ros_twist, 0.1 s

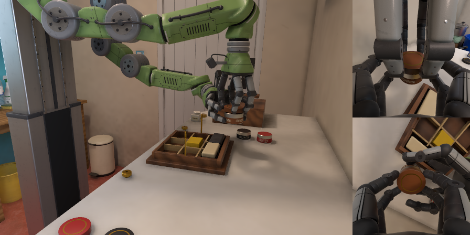R 663 -36 181, 0 0 -100, -63 77 0, 43, tips 19 -29 146, 18 30 146, -18 29 146, -18 -29 146. L 661 -33 162, 62 -76 -18, -77 -63 0, 86, tips 18 51 147, 18 -51 147, -18 -31 150, -18 34 151. Base. Camera 763 -740 333, -36 90 -26, 93 37 0

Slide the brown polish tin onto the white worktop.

right_twist: {linear: {x: 0.000, y: 0.001, z: 0.023}, angular: {x: 0.00, y: 0.00, z: 0.00}}
right_gripper: {position: 0.028}
right_thumb: {thumb_x: 0.000, thumb_y: 0.000, thumb_z: 0.000}
right_index: {index_x: 0.000, index_y: 0.000, index_z: 0.000}
right_middle: {middle_x: 0.000, middle_y: 0.000, middle_z: 0.000}
right_ring: {ring_x: 0.000, ring_y: 0.000, ring_z: 0.000}
left_twist: {linear: {x: 0.000, y: 0.000, z: 0.000}, angular: {x: 0.00, y: 0.00, z: 0.00}}
left_gripper: {position: 0.086}
left_thumb: {thumb_x: 0.000, thumb_y: 0.000, thumb_z: 0.000}
left_index: {index_x: 0.000, index_y: 0.000, index_z: 0.000}
left_middle: {middle_x: 0.000, middle_y: 0.000, middle_z: 0.000}
left_ring: {ring_x: 0.000, ring_y: 0.000, ring_z: 0.000}
cmd_vel: {linear: {x: 0.000, y: 0.000}, angular: {z: 0.00}}
